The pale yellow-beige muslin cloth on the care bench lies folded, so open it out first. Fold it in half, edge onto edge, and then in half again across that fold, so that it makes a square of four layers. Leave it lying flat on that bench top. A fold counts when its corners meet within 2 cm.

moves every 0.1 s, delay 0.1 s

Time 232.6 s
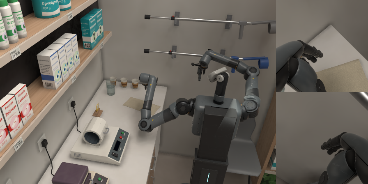C532 R628760728500600500521500598096t517487622i529606624m506607625r482607621e701717661 L521782701500600501479501402096t517513622i529394623m506393625r482393621e513794611

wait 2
Lr501511501
Lr504542495
Lr505563468
Lr503550449
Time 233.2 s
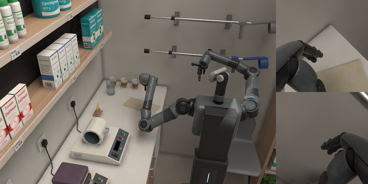C532 R628760728500600500521500598096t517487622i529606624m506607625r482607621e701717661 L521782701500600501479501402096t517513622i529394623m506393625r485424620e513794611

Lr501522455
Lr500503477
hold
Lr500500497
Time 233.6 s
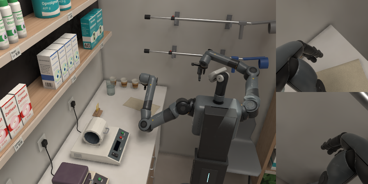C532 R628760728500600500521500598096t517487622i529606624m506607625r482607621e701717661 L521782701500600501479501402096t517513622i529394623m506393625r487460568e513794611

Lr500500499
Rr501490501
Rr504458495
Rr505437468
Rr503450449
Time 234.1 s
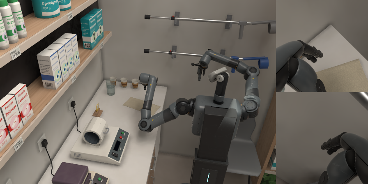C532 R628760728500600500521500598096t517487622i529606624m506607625r485576620e701717661 L521782701500600501479501402096t517513622i529394623m506393625r487460567e513794611

Rr501478455
hold
Rr500500492
hold
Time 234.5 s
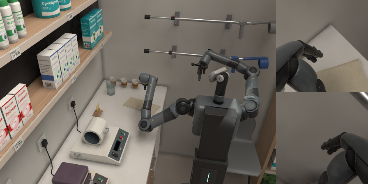C532 R628760728500600500521500598096t517487622i529606624m506607625r487540569e701717661 L521782701500600501479501402096t517513622i529394623m506393625r487460567e513794611

Le496493493
Le490481483
L500499499e487472478
Le487469477
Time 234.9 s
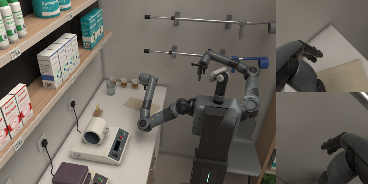C532 R628760729500600499521500598096t517487622i529606624m506607625r487540567e701717661 L521782701500600500479500402096t517513622i529394623m506393625r487460567e511790607

Le489469479
Le491468481
Le493467482
Le495468484
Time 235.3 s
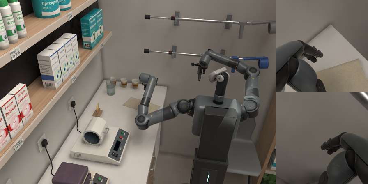C532 R628760728500600500521500598096t517487622i529606624m506607625r487540567e700717661 L521782700500600500479500402096t517513622i529394623m506393625r487460567e506776598

L500499500e496467486
Le498472489
hold
hold
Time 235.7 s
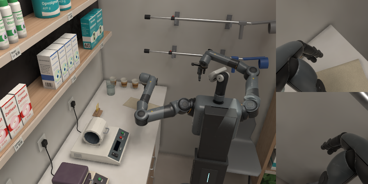C532 R628760728500600500521500598096t517487622i529606624m506607625r487540567e701717661 L521782700500600500479500402096t517513622i529394623m506393625r487460567e504762593

hold
hold
L500500500
R500501499e500503499 L500501500e500499499
R500506500e500509499 L500506500e500504499
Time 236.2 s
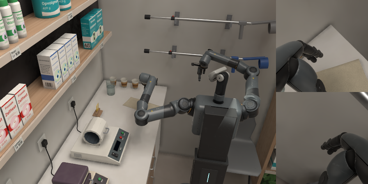C532 R628760729500600499521500598096t517487622i529606624m506607625r487540567e701717661 L521782701500600500479500402096t517513622i529394623m506393625r487460567e504762592

R500514500e500515500 L500514500e500514499
R500521500e501519500 L500522500e500519499
R500526500e501522501 L500527500e501522498
R500523500e501521500 L500523500e500521499
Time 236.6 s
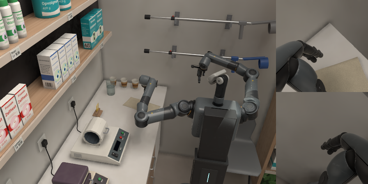C532 R628766728500600500521500598096t517487622i529606623m506607625r487540567e701723661 L521788700500600500479500402096t517513622i529394623m506393625r487460567e504766592

R500520500e500520500 L500518500e500520500
R501518500e500519500 L500518500e500519500
R501518500e500519500 L500518500e500519499
R500516500e500518499 L500517500e500519500
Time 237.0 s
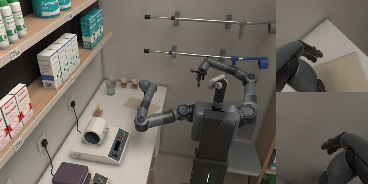C532 R628776728500600500521500598096t517487622i529606624m506607625r487540567e701732661 L521798701500600500479500402096t517513622i529394623m506393625r487460567e504775592

R500511500e499515499 L501511500e499516501
hold
hold
hold
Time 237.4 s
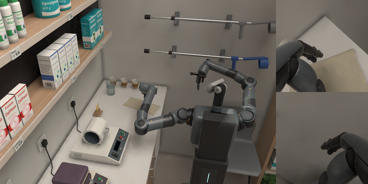C532 R628780729500600499521500598096t517487622i529606624m506607625r487540567e701738661 L521803701500600500479500402096t517513622i529394623m506393625r487460567e504782592

hold
hold
R491504495500495502500t500505501i500496501m500495500 L495501506500498500500t500495501i500504501m500505500e499506506
R481507489501489504500t500510502i499490501m500489500 L490501511501497500500t500490502i499510501m500511500e499512512
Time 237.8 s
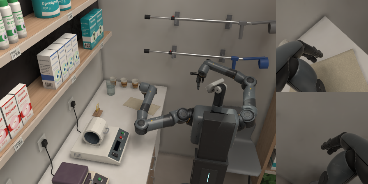C532 R627780728500600500520500598096t517487622i529606624m506607625r487540567e701738661 L521803701500600500479500402096t517513622i529394624m506393625r487460567e504781592

R474509487501486505500t500514502i499489501m500488500 L487502515501496500500t500486502i499511501m500512500e498511515
R471511485501484506500t500512501i499488500m500488500 L486504517500496500500t500488501i499512500m500512500e498510516
R470512484501483506500t500507500i499489500m500488500 L485505518500495500500t500493500i499511500m500512500
R471511485501483507500i499489500m500488500 L484506519501495500500i499511500m500512500
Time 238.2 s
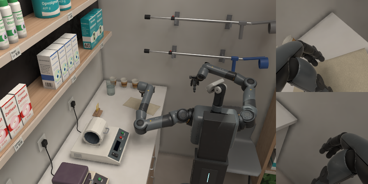C532 R615785722492600500498499600072t517503626i528591625m506592625r487540567e702741662 L515804708500600501485501401072t517497626i528409625m506408625r487460567e503786598

R471511485500484507500t500503498i499489500m500488500 L486511516501495501500t500497498i500505500m500506500
R471511484500484507500t500509500i499489500m500488500 L489514513501495501500t500491500i500505500m500505500
R472512485501484506500t500511500i499488500m500488500 L492516510501496500500t500497500i500502500
R473511486501484506500t500511500i499495500m500495500 L494515508501497500500t500485499i499510499m500510498r500500498
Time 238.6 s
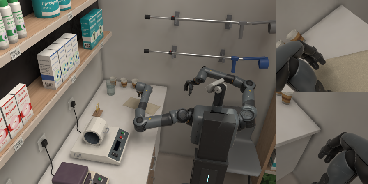C532 R602790715483599498473497596051t517509624i526577625m506576625r487540567e702747664 L509809715500600502493502400057t517492624i527418625m506418625r487460567e503785603

R477508488501487505500t500510500i499494500m500495500 L496514505501497500500t500498500i500502500m500501500r500499500
R483506491501490504500t500510500 L498512502501497500500m500499500
R491504495t500503499i500496499m500496499 L499507500t500502500r500500501
R497501498500498501500t501515497i499491498m500491497r500500498
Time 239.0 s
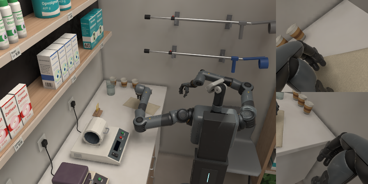C532 R593793711477597496457494590032t517521624i526569625m506570625r487540567e700753666 L508815717500600503497503400050t517488624i526421625m506421624r487459567e503785603

Rt500503500i500500499m500499500r500501500
R501500500t500507499i500497500m500498500r500500499
Rt499496501i500504501m500504501r500500501
Rm500503501
L500504500
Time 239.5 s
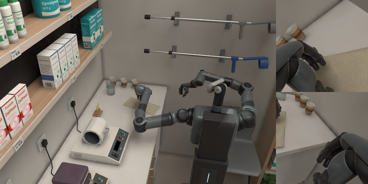C532 R592793711477597496456494590021t517528623i525566624m506566624r487540566e700753666 L508815717500600503497503400050t517487624i527420625m506420624r487460567e503786603

L500511500
L500515500
L500515500
L500513499
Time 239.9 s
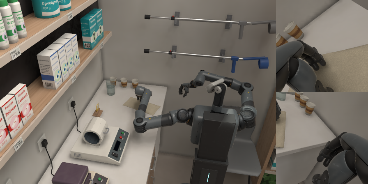C532 R592793711477597496456494590027t517525623i525568624m506569625r487540567e700753666 L508819717500600503497503400050t517487624i527420625m506420624r487460567e503786603

L500510499
L500506500
L500502500
hold
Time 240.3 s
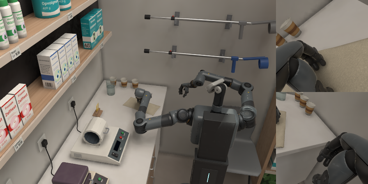C532 R592793711477597496456494590027t517525623i525568624m506569625r487540567e700753666 L508823717500600503497503400050t517487623i527420625m506420624r487460567e503788602

hold
L500503500
L500505500e499496500
Le499496500
hold
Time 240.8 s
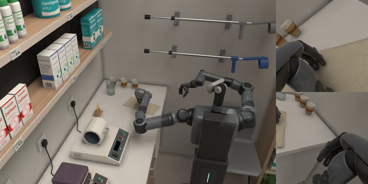C532 R593793710477597496456493590027t517525623i525568624m506569625r487540567e700754666 L508823717500600503497503400050t517487623i527420625m506420624r487460567e503787602

hold
hold
L502505494500495500500
L505504489500490500500t500499501
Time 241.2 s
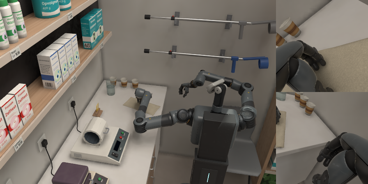C532 R593793710477597496456493590027t517525623i525568624m506569625r487540567e700754666 L508823716500600502498502400050t516486623i527420625m506420624r487460567e503786602

L506504486501489500500
L507504486501488500500
L507505486500488499500t502504501
L507505486500488499500t502505500
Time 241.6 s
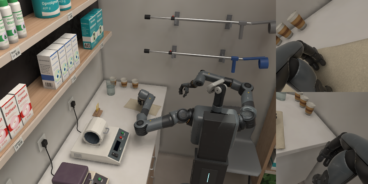C532 R593793710477597496456493590027t517525623i525568624m506569625r487540567e700754666 L510823711499600503515503401046t515482624i527420625m506420624r487460567e504788597

L507505486500488500500t502506500
L507506487500489500500t502507500e506512490
L504505491t503507501
L502505496500498499500t503508501
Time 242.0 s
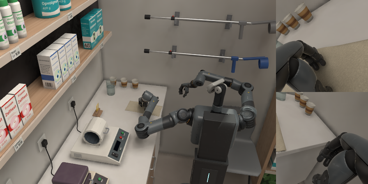C532 R593793710477597496456493590027t517525623i525568624m506569625r487540567e700753666 L513823706499600503531503405047t516484623i527420625m506420624r487460567e506791593

L500505499
hold
Lt501506500
R495501498 L498501499t500497500i500505500m500504501
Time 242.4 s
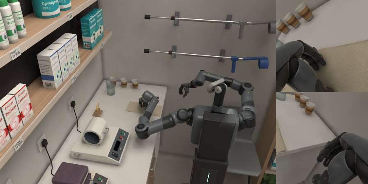C532 R593793710477597496456493590027t517525623i525568624m506569625r487540567e700753666 L513823706499600503531503405050t517486624i527420625m506420624r487460567e506792593

R486504494500499501500 L494492499500499500500t500490500i499511500m500510501
R477507489500498501500 L486483499501497500500t499488500i499511500m500512500
R470509484500497501500 L475480499501495500500t499490500i499506500m500506500
R465511481500496502500 L466483499500493501500t500496500i500503500m500504500
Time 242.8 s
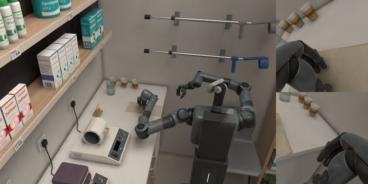C532 R585795707476597495454493589027t517525623i525568624m506569625r487540567e696754667 L509818705499600503534503406030t517477624i526431625m506430625r487460567e506791593

R460513479501496502500 L459489499500492501500t500495499i500504499m500504499
R458515479501496503500 L458494500501492500500t500499500i500501500m500501500
R457517478500495503500 L461497499501493500500e499497501
R458517479500496502500 L468499499500494501500t500501500m500499500
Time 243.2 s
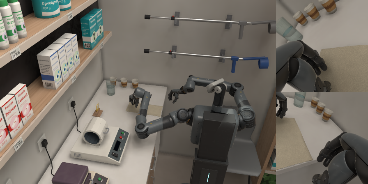C532 R567801698473596494449491585027t517525623i525568624m506569625r487540567e684755669 L491814705499600503545503411024t517473624i525433625m506433625r487460567e506791594

R460518480501497501500 L476500499500495501500
R463518482501498501500 L484501499500496501500
R468518485
R474516489500500501500e473500493 L499500500
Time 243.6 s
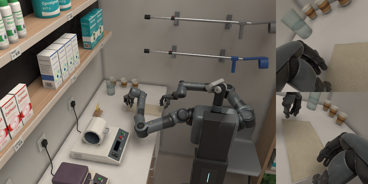C532 R550809690472596493445490583027t517525623i525568624m506569625r487540567e668758668 L482815705498600503551503414025t517474624i525433625m506433624r487460567e505790595

R480514493e478498493
R488510496e486498495
R495504498e494500498
hold
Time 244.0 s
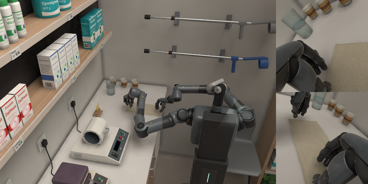C532 R542815687472596493445490583027t517525623i525568624m506569625r487540567e658758665 L482815705498600503551503414025t517474624i525433625m506433624r487460567e505790595

hold
hold
hold
R499508500e497499499
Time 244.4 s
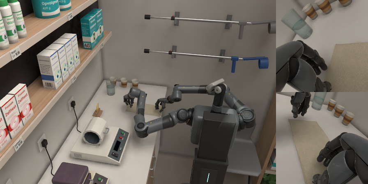C532 R542815687472596493445490583027t517525623i525568624m506569625r487540567e658758665 L482814705498600503551503414025t517474624i525433625m506433624r487460567e505790595

R498516500e496505499
R498517500e498511500
R499515500e500514501
R500512501e500511501
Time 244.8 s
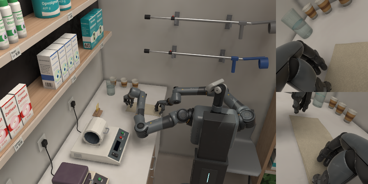C532 R542821687472596493445490583027t517525623i525568624m506569625r487540567e657761665 L482815705498600503551503414025t517474624i525433625m506433624r487460567e505791595

R501509501e499508501
R501505500
hold
hold
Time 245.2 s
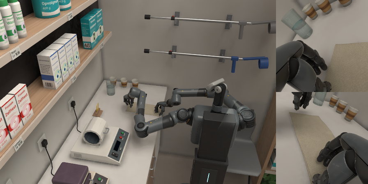C532 R542824687472596493445490583027t517525623i525568624m506569625r487540567e657764665 L482814705498600503551503414025t517474624i525433625m506433624r487460567e505790595

hold
R500503500
R500505500e497497499
Rt500499501e496496499
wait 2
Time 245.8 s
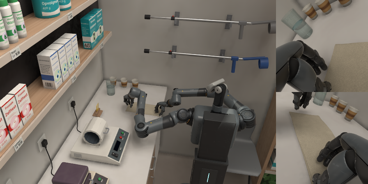C532 R542824687472596493445490583026t517526623i525568624m506569625r487540567e656763665 L482814704498600503551504414025t517474624i525433625m506433624r487460567e505790595

hold
R499504500t499502500i500498500m500497500
Rt499505500i500496500m500495500
Ri500496500m500495500
Rt500504500i500496500m500495500
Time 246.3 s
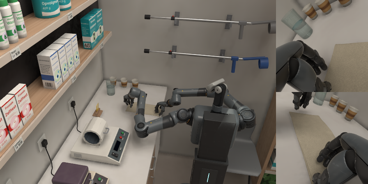C532 R542824687472596493445490583022t517528624i525566625m506566625r487540567e656763665 L482814704498600503551504414025t517474624i525433625m506433624r487460567e505790595

Rt500504500i500495500m500495500
R500503500t499504500m500495500
Rt499504500i500495500m500495500
Rt499504500i500495500m500495500
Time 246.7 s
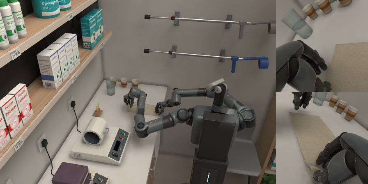C532 R542824687471596493445490583011t517533624i525561625m506561625r487540567e656763665 L482814704498600503551503414025t517474624i525433625m506433624r487460567e505790595

Rt500504500i500495500m500495500
Rt500505500i500495500m500495500
Rt500505500i500495500m500495500
Rt500505500i499494500m500495500
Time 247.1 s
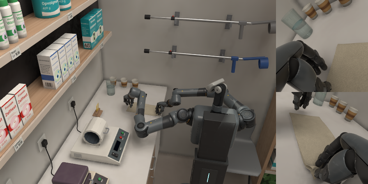C532 R542824687471596493445489583001t517538624i524555625m506555624r487540567e656763665 L482814705498600503551503414025t517474624i525433625m506433624r487460567e505790595

Rt500506500i499494499m500501500
Rt500508499i499494498m500501500
Rt500507498m500497499
Rt500507497m500495499r500500498
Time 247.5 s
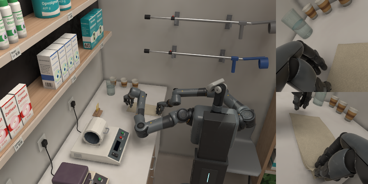C532 R542824687471596493445489583000t517540625i524553625m506555625r487540567e656763665 L482814705498600503551504414025t517474624i525433625m506433624r487460567e505790595

Rr500500497
hold
Rr500500497
Rt501508498
Rr500501498
hold
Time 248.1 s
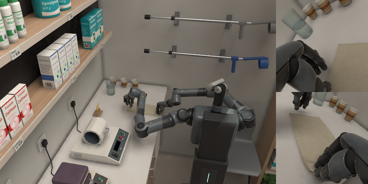C532 R542824687471596493445489583000t516539625i524552625m506553624r487541562e656763665 L482814705498600503551503414025t517474624i525433625m506433624r487460567e505790595

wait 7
R500499499
R500495499
R500491500
R499488501
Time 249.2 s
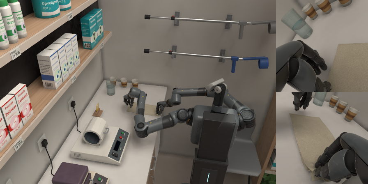C532 R542822687472596493445490583000t516539625i524552625m506553625r487541561e656762665 L482815705498600503551503414025t517474624i525433625m506433624r487460567e505790595

R498488503
R497491504e498504500
R497495502
hold
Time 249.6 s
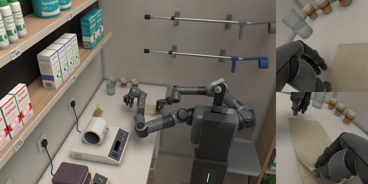C532 R540818688472596493445490583000t516539625i524552625m506553625r487541561e656762665 L482814705498600503551503414025t517474624i525433625m506433624r487460567e505790595

hold
hold
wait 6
L504507497
L508515495500501499500
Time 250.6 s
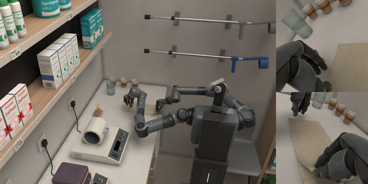C532 R540818688472596493445490583000t516539625i524552625m506553625r487541561e656762665 L482815705498600503551503414025t517474624i525433625m506433624r487460567e505790595

L507517496
L504516497
L503513498
L502510499
